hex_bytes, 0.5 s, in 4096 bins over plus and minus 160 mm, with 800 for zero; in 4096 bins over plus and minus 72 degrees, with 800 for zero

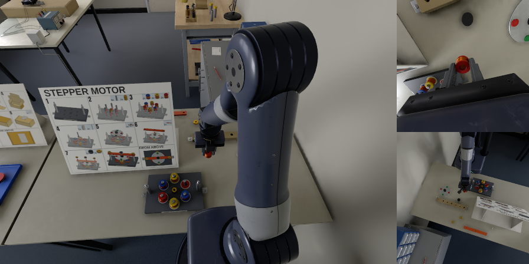R 43 654 387, 1 100 -1, 100 -1 7, 30. Base. Head -3 53. Camera 758, 0 80 60, 100 0 0

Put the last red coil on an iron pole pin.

42E3FE7B7800800800D0E800800800800800
